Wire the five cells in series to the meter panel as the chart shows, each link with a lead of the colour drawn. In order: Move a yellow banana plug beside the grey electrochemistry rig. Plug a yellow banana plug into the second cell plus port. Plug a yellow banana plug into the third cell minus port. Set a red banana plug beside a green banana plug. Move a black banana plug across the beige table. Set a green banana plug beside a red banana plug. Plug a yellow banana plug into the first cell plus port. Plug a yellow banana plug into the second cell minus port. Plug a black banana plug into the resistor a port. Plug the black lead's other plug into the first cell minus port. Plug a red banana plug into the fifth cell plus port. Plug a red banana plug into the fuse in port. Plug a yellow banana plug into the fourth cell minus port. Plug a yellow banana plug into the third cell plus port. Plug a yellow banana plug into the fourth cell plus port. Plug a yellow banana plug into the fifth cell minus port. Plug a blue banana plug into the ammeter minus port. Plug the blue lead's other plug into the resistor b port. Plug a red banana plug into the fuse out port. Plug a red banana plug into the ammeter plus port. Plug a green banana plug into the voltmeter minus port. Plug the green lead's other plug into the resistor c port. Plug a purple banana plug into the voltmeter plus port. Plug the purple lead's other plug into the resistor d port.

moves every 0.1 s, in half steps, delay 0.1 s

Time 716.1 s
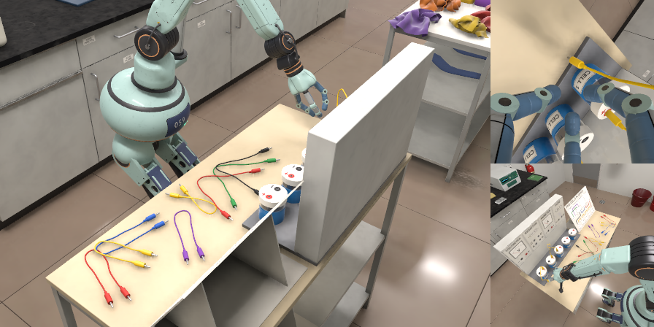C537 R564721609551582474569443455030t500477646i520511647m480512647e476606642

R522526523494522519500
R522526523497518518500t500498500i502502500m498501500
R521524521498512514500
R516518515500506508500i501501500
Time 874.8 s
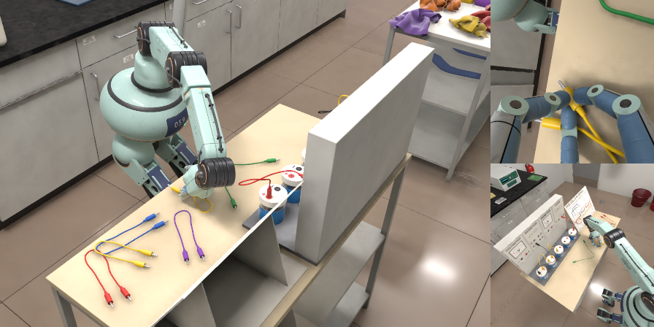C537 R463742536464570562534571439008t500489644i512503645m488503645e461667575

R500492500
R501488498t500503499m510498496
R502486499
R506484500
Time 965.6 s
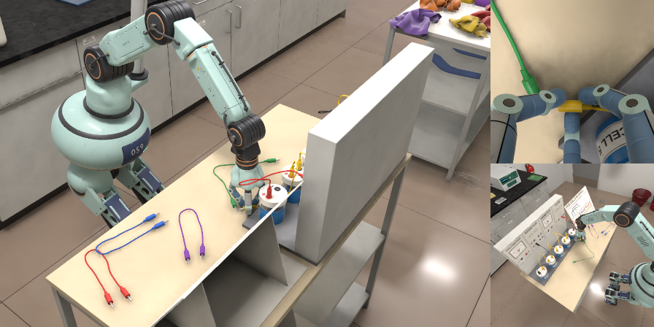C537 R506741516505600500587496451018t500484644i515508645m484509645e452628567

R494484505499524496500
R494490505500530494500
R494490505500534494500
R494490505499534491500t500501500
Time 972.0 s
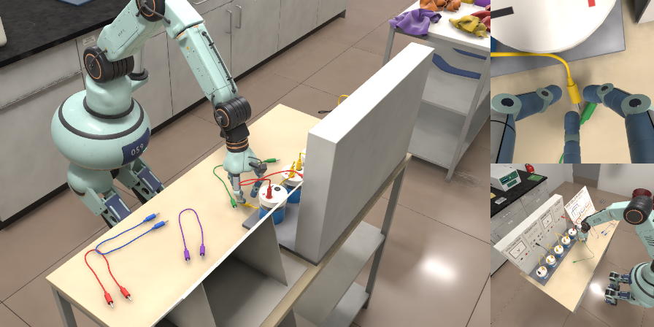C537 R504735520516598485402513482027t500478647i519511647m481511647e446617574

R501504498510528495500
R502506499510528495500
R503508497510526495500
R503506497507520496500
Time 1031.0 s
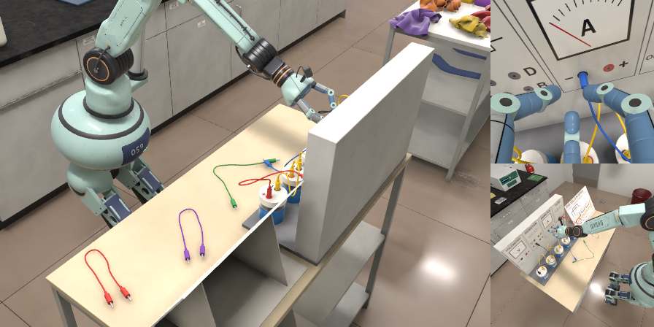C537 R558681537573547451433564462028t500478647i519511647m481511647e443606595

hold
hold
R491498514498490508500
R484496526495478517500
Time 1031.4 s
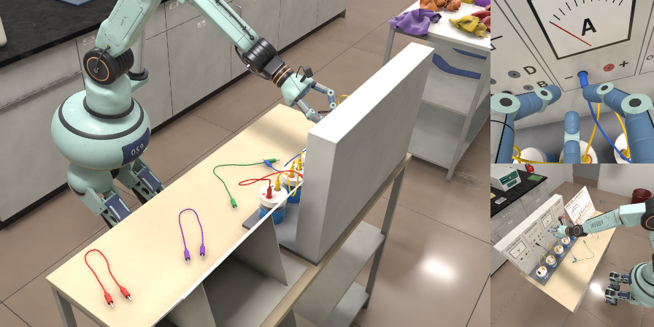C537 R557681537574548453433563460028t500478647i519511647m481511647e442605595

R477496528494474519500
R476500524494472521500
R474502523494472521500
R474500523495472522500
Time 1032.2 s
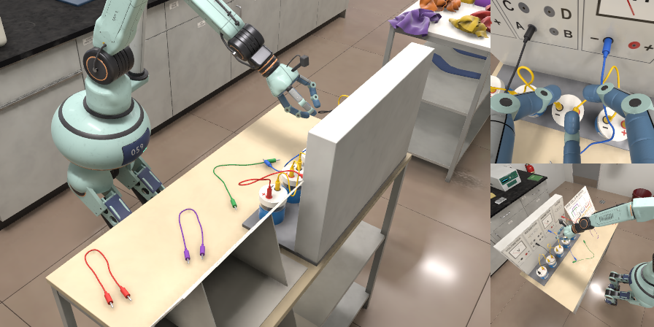C537 R546683549571567478441539429028t500478647i519511647m481511647e433600597

R474514523498470520500
R475516520499470518500
R478516518499470518500
R478516518499470518500
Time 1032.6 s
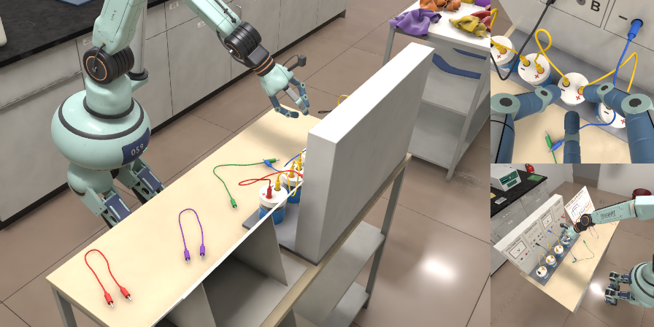C537 R540686555564576492454529416028t500478647i519511647m481511647e432599597

R478516516499470518500
R480516517499470516500
R481520515499470516500
R481522515501468517500
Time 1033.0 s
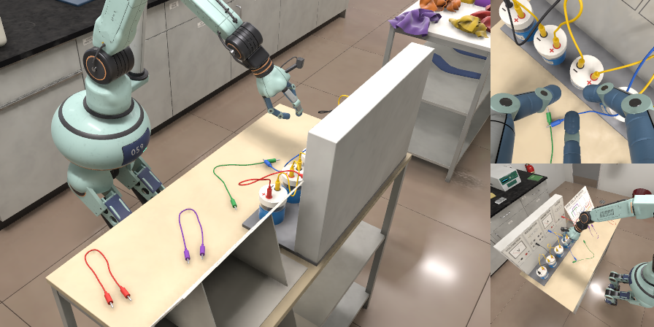C537 R535690559554584504471524407028t500478647i519511647m481511647e433600595

R481524515501468517500
R481526515502468515500
R483528516504468516500
R486528512505470516500
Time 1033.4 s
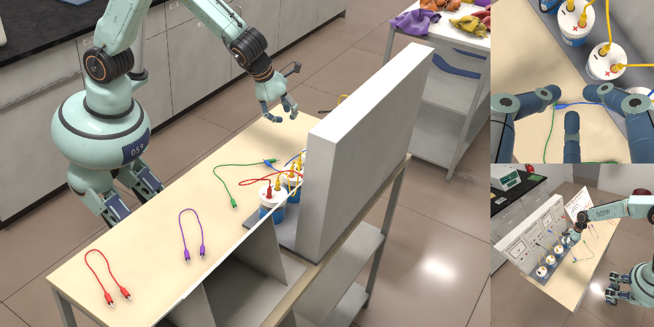C537 R531696563541589517491523403028t500478647i519511647m481511647e437603592

R486530510505470516500
R486530510506468514500
R487532509508468515500
R489534507508470515500
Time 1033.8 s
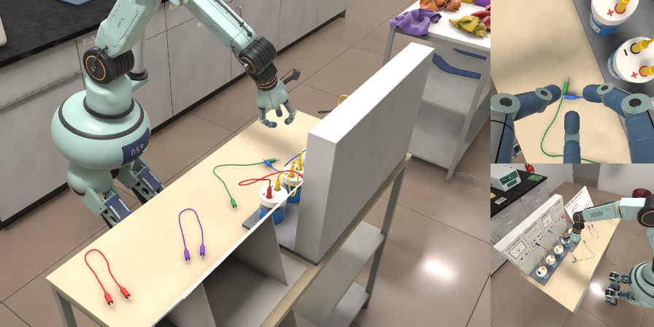C537 R527702565526592529511527404028t500478647i519511647m481511647e444609588

R492534506509468513500
R491534508509468511500
R494532506509470511500
R496532505509468511500
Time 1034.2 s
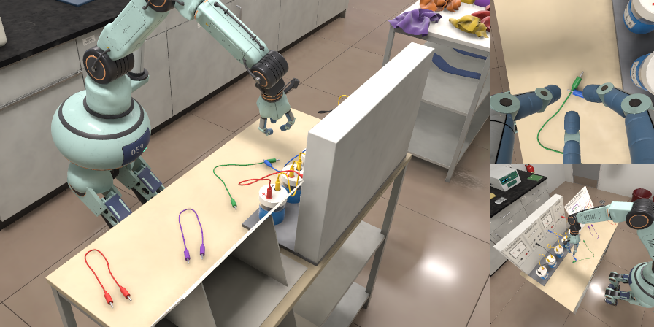C537 R525709567509592539530535411028t500478647i519511647m481511647e452616583

R498532501509468511500
R498534501511468512500
R496544501513470512500
R494558498513474512500
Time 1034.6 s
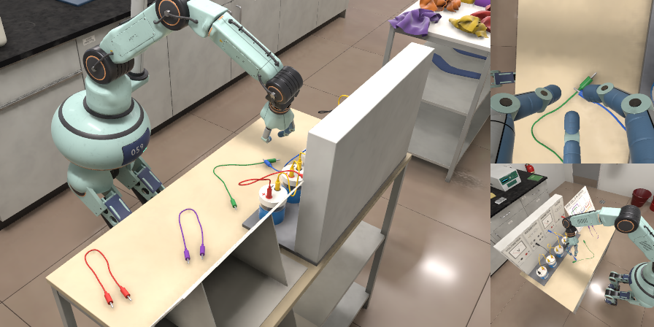C537 R524717567491588547546545424028t500478647i519511647m481511647e461628579

R492568498509486511500
R493570496507496511500
R494556494504502507500
R496538493503502505500
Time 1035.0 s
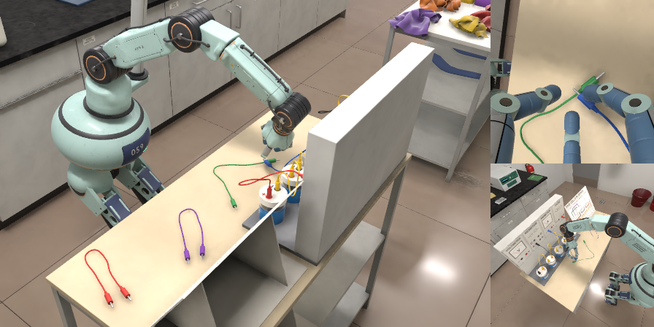C537 R522731567482584551547553430028t500478647i519511647m481511647e467640575

R497518495
hold
R500500500
hold
R500502500
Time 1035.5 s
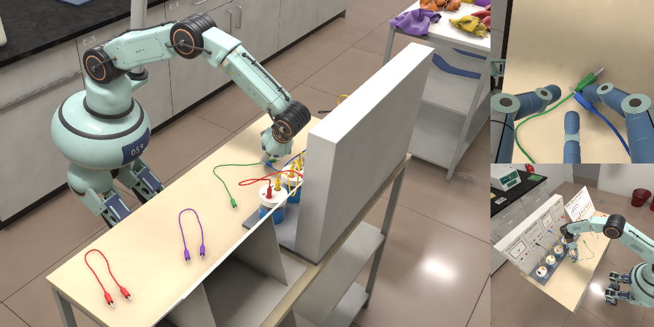C537 R522733566481584552546554430028t500478647i519511647m481511647e467642574

R500504500499498502500
R501508498499498504500
R503512497496498505500
R503514497496498505500
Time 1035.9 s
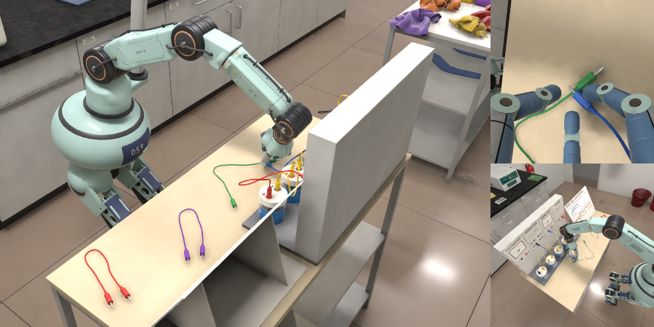C537 R522735566478584550546554430028t500478647i519511647m481511647e468644574

R501516498499496504500
R501516498499498502500
R500514500
R500514500
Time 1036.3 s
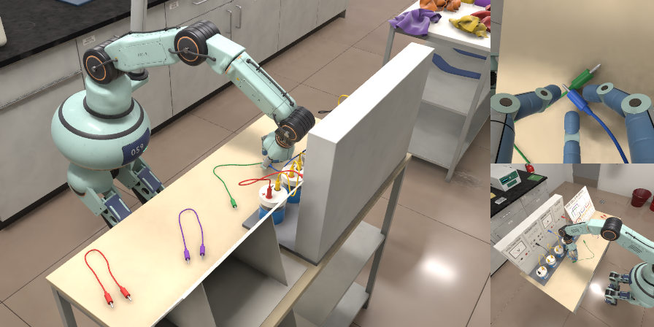C537 R522738565476584549546554430028t500478647i519511647m481511647e470647574

R499512502
R500508500
R498504499
R498502499
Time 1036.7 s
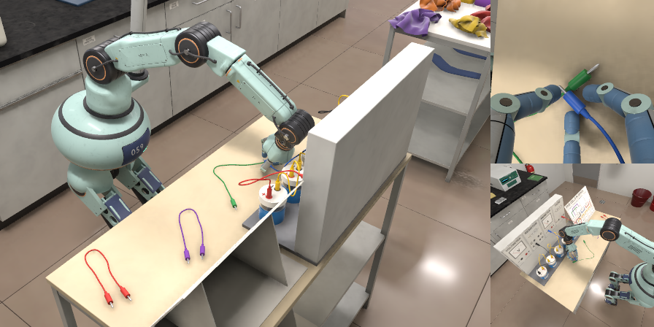C537 R522740565476584549546554430028t500478647i519511647m481511647e470648573

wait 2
R500502500t500503499i497498499m504498499
R501504498t500506498i493496497m508496497
R499504498t500501499i498499499m502499499
R499504498t500503499i496498498m504498498
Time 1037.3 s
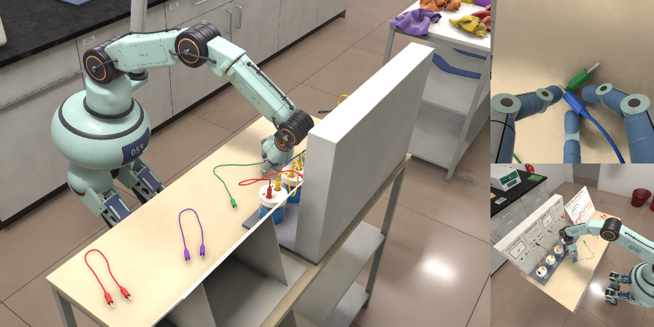C537 R522741565476584549546554430019t500481646i515509645m486508645e470648573

Rt500502502i499500502m501500502
Rt500502501
Rt500503501i499499502m501499502
R500502500t500505500i496498500m503498500
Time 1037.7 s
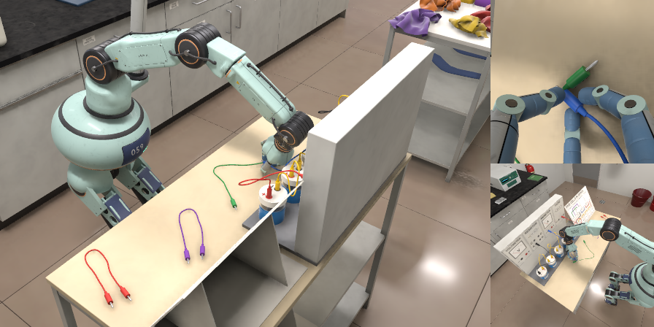C537 R521741565476584549546554430017t500483647i514508647m487508647e470648573

Rt500504499i496498498m504498498
Rt500506497i492496495m508496495
Rt500507496i490494494m511495494
hold
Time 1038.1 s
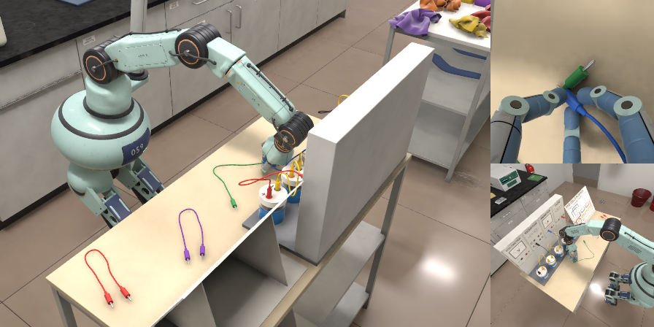C537 R521741565476584549546554430012t500486646i512507646m488506646e470648573

Ri491496495
hold
Rm509496495
Ri491497496
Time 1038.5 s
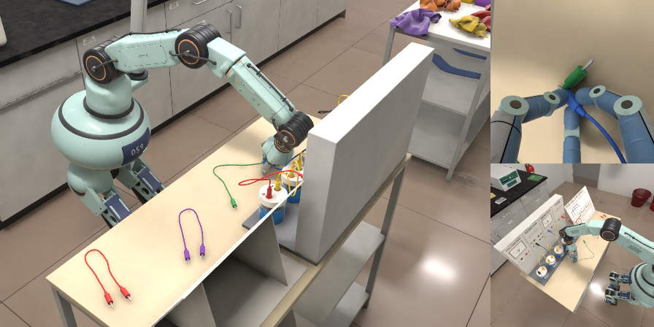C537 R521741565476584549546554430010t500487646i512506645m489506646e470648573

hold
hold
hold
hold
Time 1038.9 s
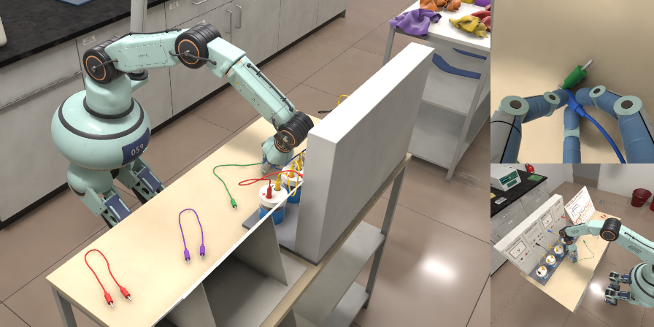C537 R521741565476584549546554430010t500487645i512506645m489506646e470648573

R500496500
R500492500
R500486500
R501480498i490498496m510496495
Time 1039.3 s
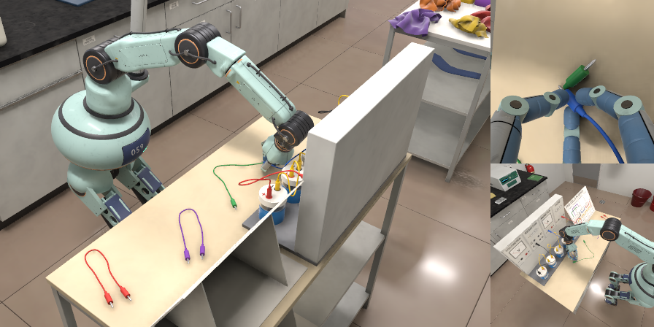C537 R521740565476584549546554430010t500488645i512506645m488506646e470647573

R498476499
R498474499
R498480499
R501486498i490498495
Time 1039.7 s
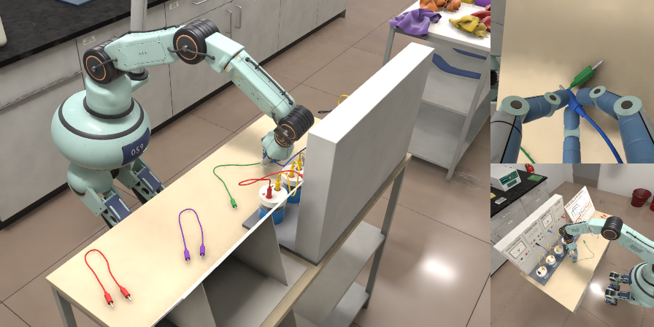C537 R521735565476584549546554430010t500488645i512507646m488506646e469645574

Rm511497495
Rt500503498
R499500502
hold
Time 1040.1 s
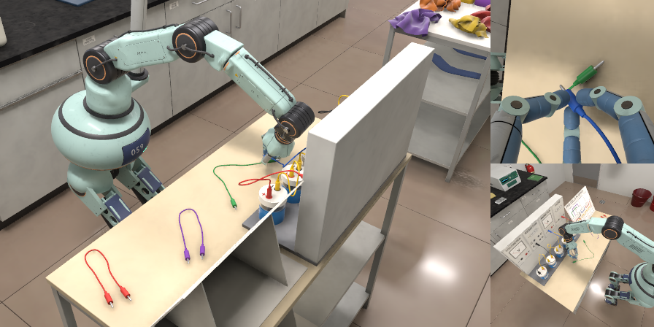C537 R521734564476584549546554430010t500488645i512507645m488506646e469644574

R500496500m511496494
R502486499498500499500
R502472499499500498500m512497494
R498462501499508496500t500502499
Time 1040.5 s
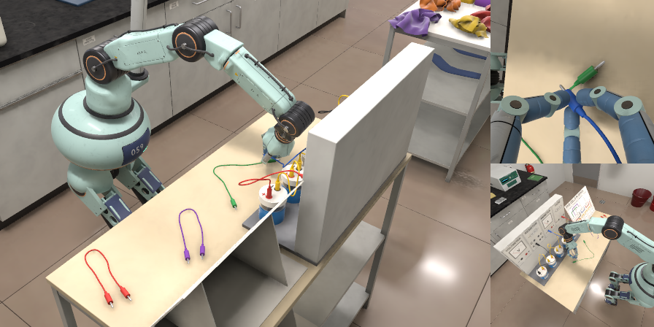C537 R522732564477584549546554429009t500489644i512507645m488506646e468642574

R493458502502518494500i489498495
R496460501504526495500
R498466499506532495500
R499470498507534496500
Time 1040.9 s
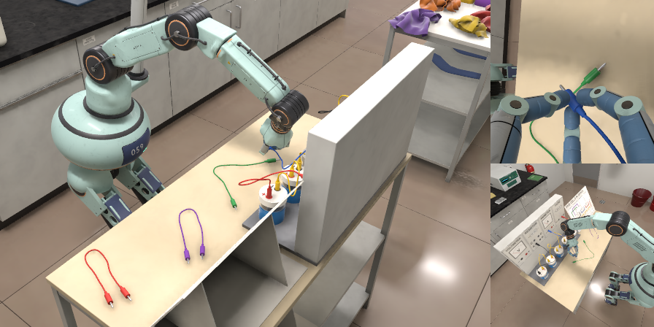C537 R521723565487584553537553424010t500488644i512507645m489506646e462633574

R496468499507534496500
R496470499507534496500
R497470497507534496500
R497468497507536496500
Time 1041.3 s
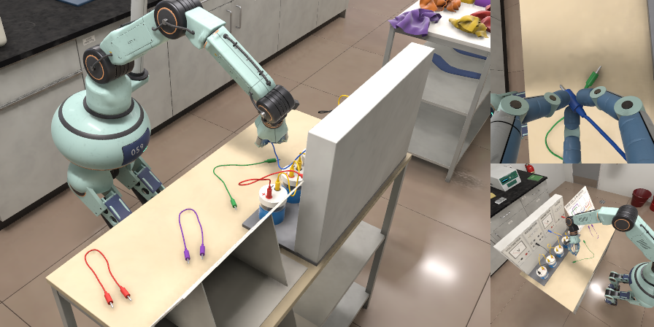C537 R521717565504581558519557420010t500488644i512507645m489506646e455625574

R496468499507534496500t500501500
R496470501509534499500m512497494
R496470501509534499500
R498470499507532496500
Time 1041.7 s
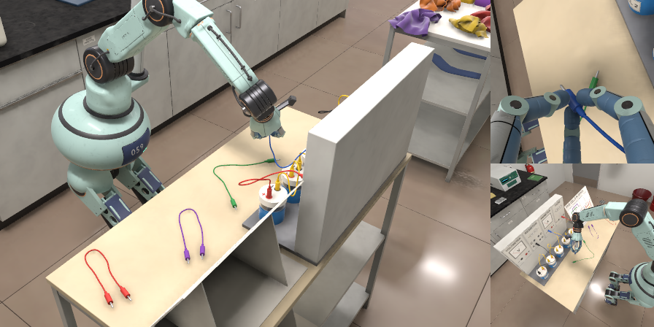C537 R521710565521577560499561421010t500488645i512507645m489506646e448618576

R502466499507532496500
R503466497509534497500m513497494
R501468496509534497500
R501468498509534499500i488498495
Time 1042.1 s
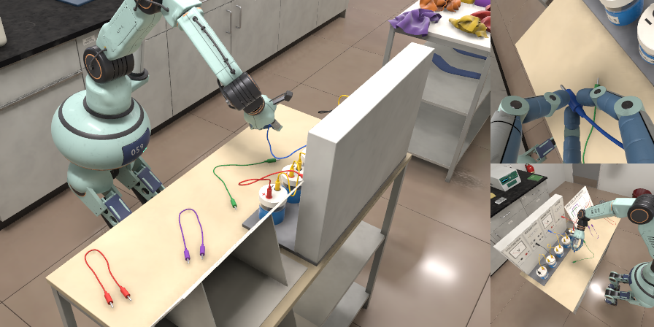C537 R522703564538573557481566427010t500488645i512507645m489506646e442611579

R502466499509534497500m512498494
R504466499511534497500
R507468498511532497500
R509470499511532497500
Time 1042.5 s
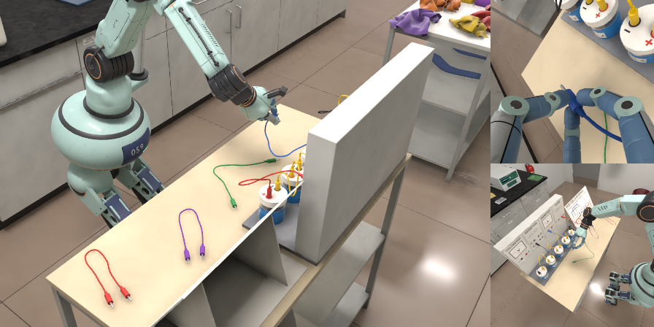C537 R523695564553568551465572440010t500488645i512507646m489506646e436606584

R509470499511532497500
R509470499514532496500t500501500
R511472499514532496500
R513474498514532496500m513498494
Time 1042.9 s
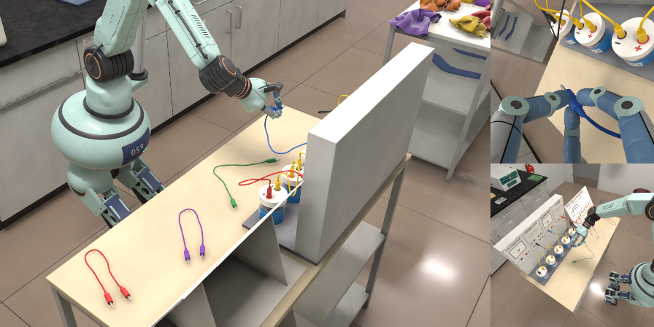C537 R525689563566562542455578457010t500488645i512507646m489506646e431602588

R517470499514532496500
R519468500516530495500
R523466499516530495500m512498494
R526468497516530495500
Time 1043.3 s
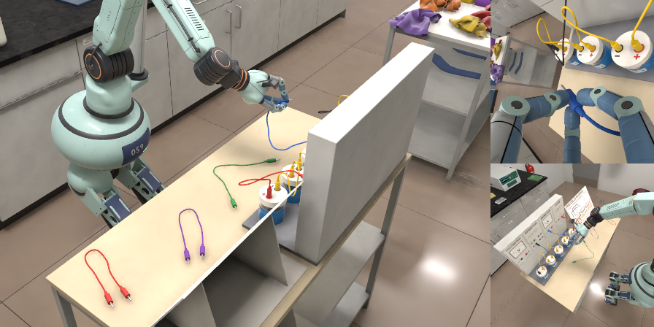C537 R529682562577555532449583477010t500488645i512507646m489506646e428599592

R530468497519530493500
R532474497521528494500
R533478494520528496500
R533484494522528496500t500500499
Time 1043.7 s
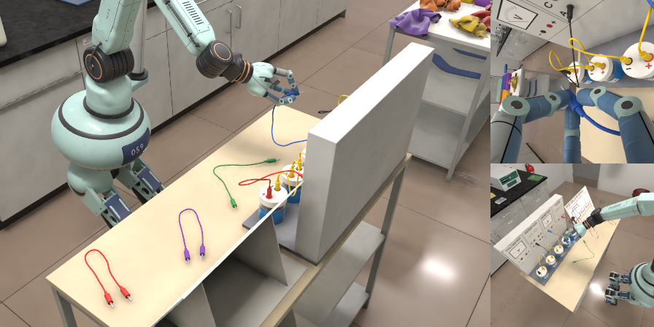C537 R536675561585548522450587501010t500488645i512507646m489506646e427598595

R532488497522526496500
R532496497524526497500
R533500495524526497500
R535502494524526497500t500501500
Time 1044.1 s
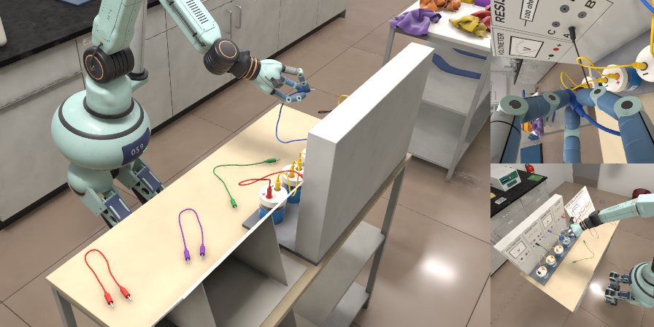C537 R544673560589543513455585526010t500488644i512507646m489506645e429599595

R537500495526524497500
R540500493526524497500
R538500491524524497500
R538500491526524497500
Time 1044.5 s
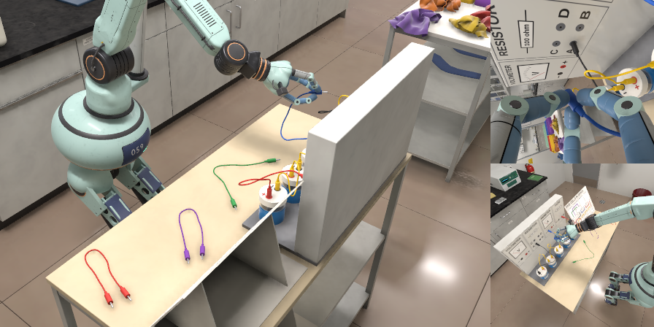C537 R552673558591540504463579549010t500488645i512507646m489506645e434601594

R538502493526524497500i488498494
R536504492526524497500
R531506493526522497500
R530508492526522497500
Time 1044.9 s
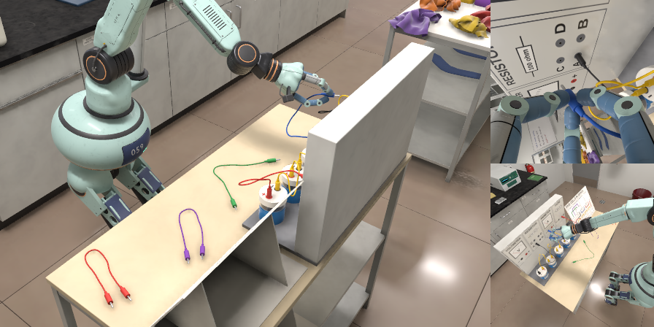C537 R560674556592539496475568569010t500488645i512507646m489506645e438603593

R532514491525522499500
R538528486523518501500
R545544484516514501500
R546552479510508503500
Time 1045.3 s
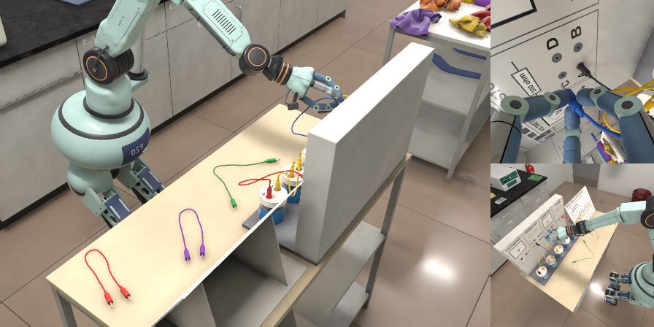C537 R567679553591540490486554583010t500488645i512507645m489506645e446609591

R541556475
R529546480
R518530489500500500500
R507514496
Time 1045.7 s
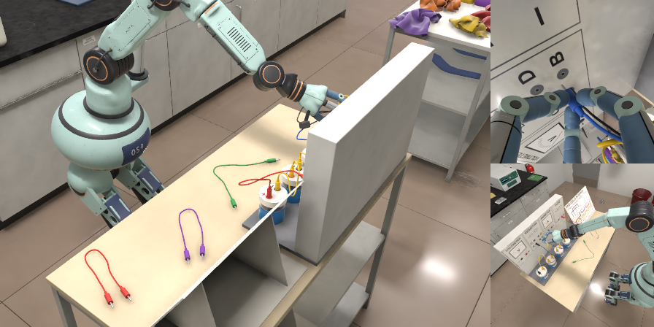C537 R575690549590541489487551585010t500488645i512507645m489506645e454616587

hold
hold
R499500502498502499500
R499502502499504498500
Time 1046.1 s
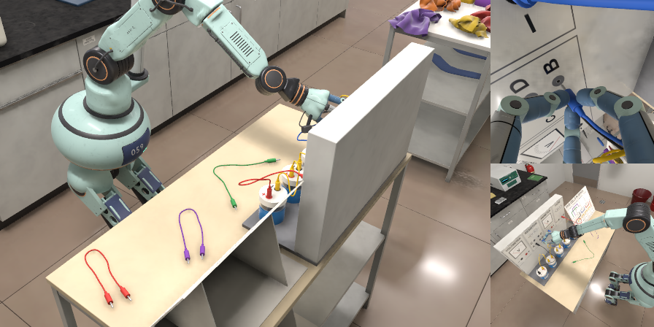C537 R576691549590541489487552585010t500488645i512507645m489506645e454617587

R501502502497508495500
R502502501495510494500
R502504501497508497500
R502502499499506498500t500500501
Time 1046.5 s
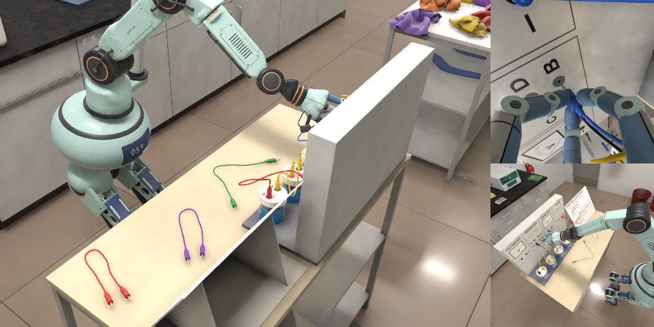C537 R576691549591538483493554584010t500488645i512507645m489506645e455617589

hold
hold
hold
Rt500500499
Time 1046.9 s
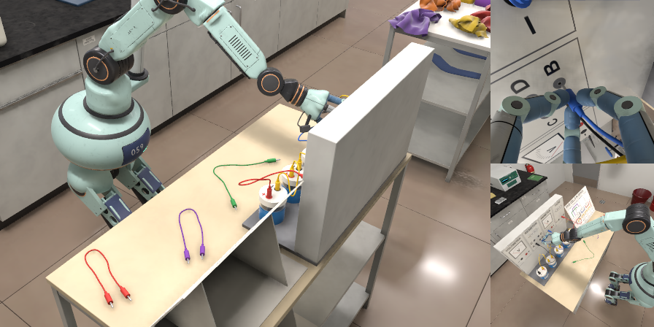C537 R576691549591537481495554584010t500488646i512507645m489506645e455617589

R501498498
R501496496
R501498496
R503498497
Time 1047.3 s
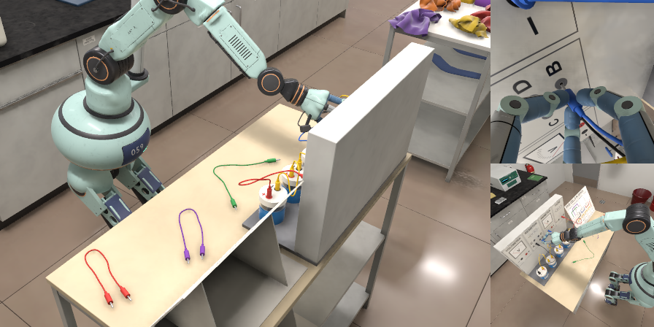C537 R577691548591537481495554584010t500487645i512507645m489506645e455617589

R505500497
R505500497
R504500499
R504500499t500505498i491495495m509495495
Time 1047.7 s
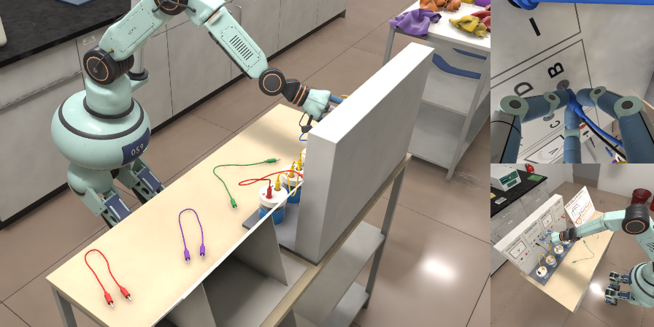C537 R578691548591537481495554584010t500487645i512507645m489506645e455617588

R505502497
R505500497
hold
Rt500503498
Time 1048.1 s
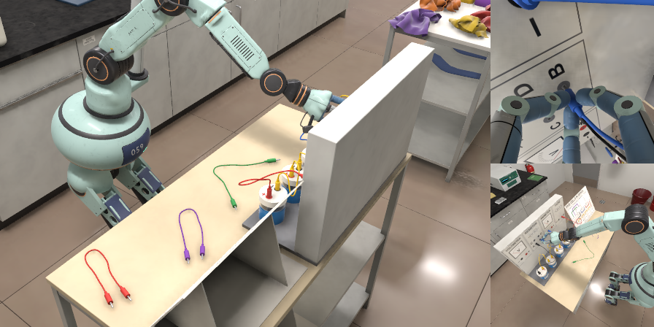C537 R578691547591537481495554584009t500489644i512506645m489505645e456618588

Rm510497495
hold
Rt500505498i488495494m513495494
R502502499t500512494i480491488m520491487
R503504497t500515492i476488484m524489483
Rm524489483
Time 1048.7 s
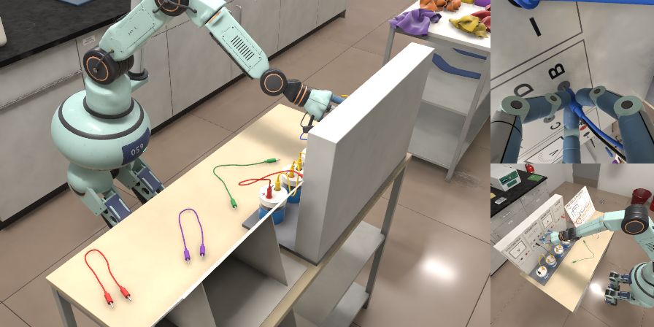C537 R578691547591537481495554584007t500490644i512506645m489505645e456618588

R503504497i476488483
R505502497
R507500496
R507502496
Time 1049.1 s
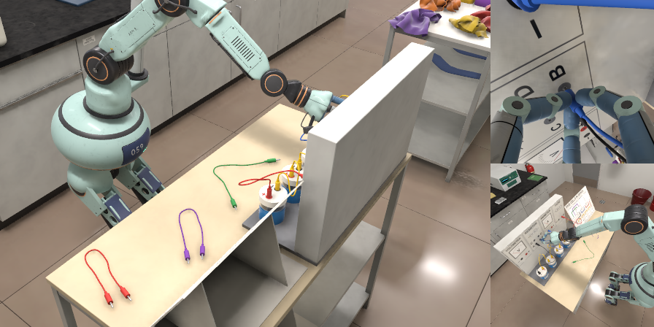C537 R579691547591537481495554584007t500491644i512506645m490505645e456619588

R506502495
R506502495
R508502494i475489483m524490483
R508502494
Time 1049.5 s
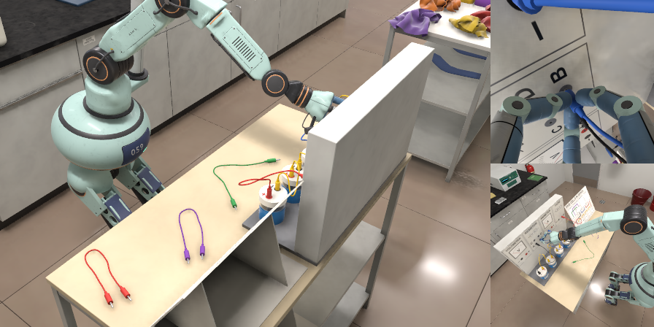C537 R580691546591537481495554584007t500491643i512506645m490506645e457619588

R508502494
R510504495
R511504493
R513504491t500510494m525489483
